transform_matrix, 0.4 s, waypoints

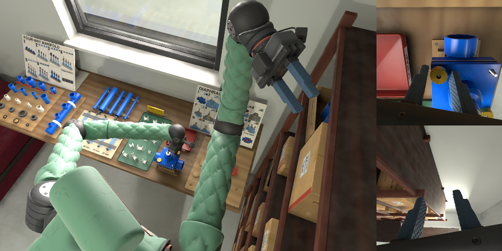R 423 -305 1091, -63 -76 -13, 4 -19 98, 40. L 661 107 115, 0 0 -100, -99 14 0, 32. Base. Camera 46 -250 1482, 49 23 -84, 44 -90 1
right matrix: 0.773 0.037 -0.633 0.423 -0.616 -0.195 -0.764 -0.305 -0.151 0.980 -0.128 1.091; gripper: 0.040
left matrix: -0.136 -0.991 -0.001 0.661 -0.991 0.136 0.002 0.107 -0.002 0.001 -1.000 0.115; gripper: 0.032
base: 0.000 0.000 0.000

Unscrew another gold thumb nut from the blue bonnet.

right matrix: 0.774 0.036 -0.633 0.423 -0.615 -0.195 -0.764 -0.305 -0.151 0.980 -0.128 1.091
left matrix: -0.452 -0.892 -0.002 0.661 -0.892 0.452 0.000 0.107 0.000 0.002 -1.000 0.116; gripper: 0.031
